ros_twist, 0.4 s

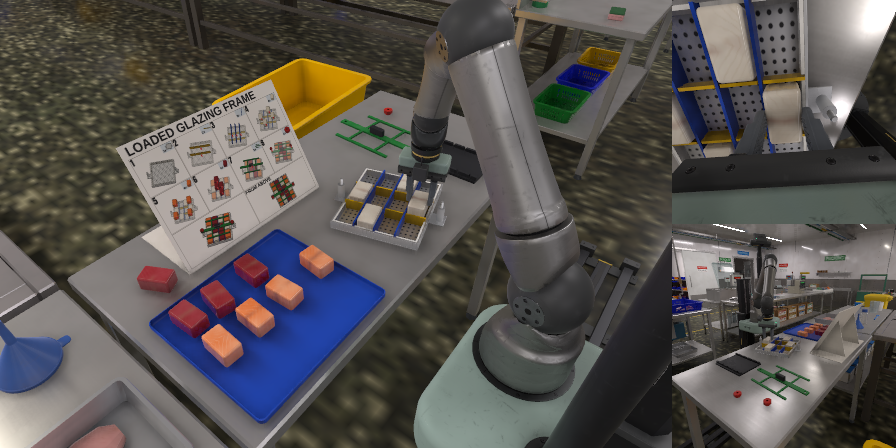R 408 -276 58, 0 0 -100, -96 -28 0, 41. Base. Camera -8 547 749, 48 -58 -65, -78 -63 -1

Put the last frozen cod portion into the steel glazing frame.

twist: {linear: {x: 0.002, y: -0.002, z: -0.028}, angular: {x: 0.00, y: 0.00, z: 0.00}}
gripper: {position: 0.038}
cmd_vel: {linear: {x: 0.000, y: 0.000}, angular: {z: 0.000}}
